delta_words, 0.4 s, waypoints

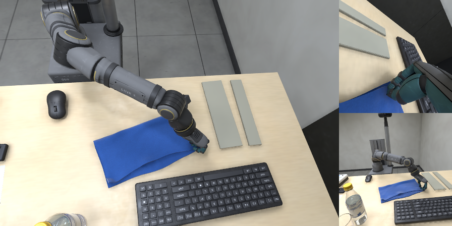R 137 669 215, 0 100 0, 83 0 -56, 0, tips 13 33 103, 17 43 105, 3 44 104. Camera 1537, 7 89 45, 100 -7 0

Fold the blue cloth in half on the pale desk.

R left 22 up 34 near 9 cw 6t500499501i500500500m500500501
